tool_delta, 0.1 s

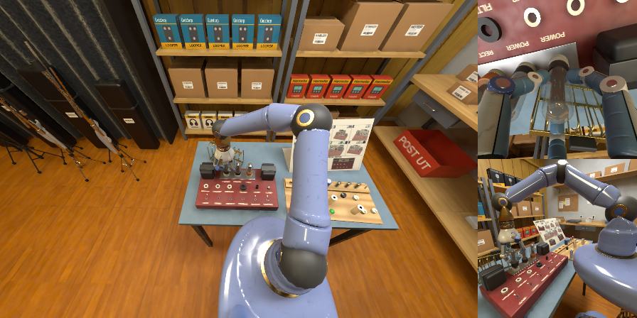R -64 664 464, 1 100 -1, -71 1 71, 25, tips 0 -19 146, 19 11 146, -18 10 146. Base. Head 0 52. Camera 792, 0 79 61, 100 0 0

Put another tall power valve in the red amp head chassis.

R500501504500500500485t500511495i486493493m514491493 B500500500
